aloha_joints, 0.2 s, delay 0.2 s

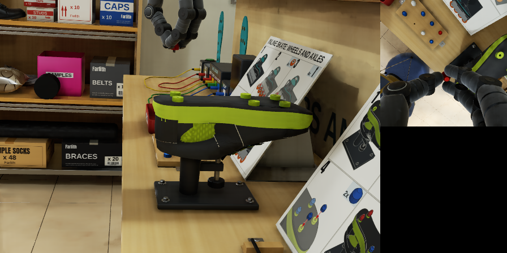R joints 156 19 -115 109 -73 56 -139, 567 -22 279, 4 -3 -100, 68 -73 5, 0, tips 0 -12 176, 15 10 178, -15 8 177. Torso joints 326. Base. Camera 473 -968 359, 14 96 -26, 99 -13 7
[2.731, 0.336, -2.014, 1.905, -1.266, 0.974, -2.433, 0.00, 0.000, -0.012, 0.176, 0.015, 0.010, 0.178, -0.015, 0.008, 0.177, 0.326, 0.000, 0.000, 0.000]

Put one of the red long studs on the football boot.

[2.780, 0.411, -2.077, 1.954, -1.313, 0.961, -2.530, 0.00, 0.000, -0.006, 0.173, 0.015, 0.005, 0.176, -0.015, 0.006, 0.176, 0.327, 0.000, 0.000, 0.000]
